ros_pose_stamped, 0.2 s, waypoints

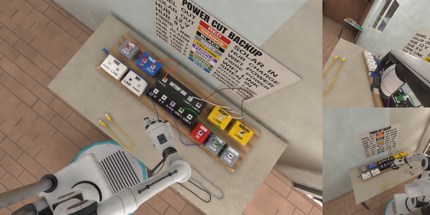R 516 135 153, -2 40 -92, 11 91 39, 1, tips 24 50 155, 26 81 157, 9 64 89, -14 62 79, -31 60 72. Base. Camera 529 49 1277, 7 13 -99, 86 -51 0
pose: {position: {x: 0.5161, y: 0.1352, z: 0.1530}, orientation: {x: -0.053, y: -0.978, z: -0.202, w: 0.021}}
gripper: {position: 0.0012}
thumb: {thumb_x: 0.0244, thumb_y: 0.0499, thumb_z: 0.1550}
index: {index_x: 0.0259, index_y: 0.0810, index_z: 0.1569}
middle: {middle_x: 0.0092, middle_y: 0.0638, middle_z: 0.0886}
ring: {ring_x: -0.0139, ring_y: 0.0615, ring_z: 0.0794}
little: {little_x: -0.0308, little_y: 0.0599, little_z: 0.0720}
base: {forward: 0.0000, left: 0.0000, turn_left: 0.000}

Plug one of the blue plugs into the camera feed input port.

pose: {position: {x: 0.5329, y: 0.0872, z: 0.1542}, orientation: {x: -0.072, y: -0.976, z: -0.205, w: -0.014}}
gripper: {position: 0.0000}
thumb: {thumb_x: 0.0261, thumb_y: 0.0609, thumb_z: 0.1499}
index: {index_x: 0.0276, index_y: 0.0710, index_z: 0.1519}
middle: {middle_x: 0.0092, middle_y: 0.0638, middle_z: 0.0890}
ring: {ring_x: -0.0144, ring_y: 0.0613, ring_z: 0.0797}
little: {little_x: -0.0302, little_y: 0.0598, little_z: 0.0720}
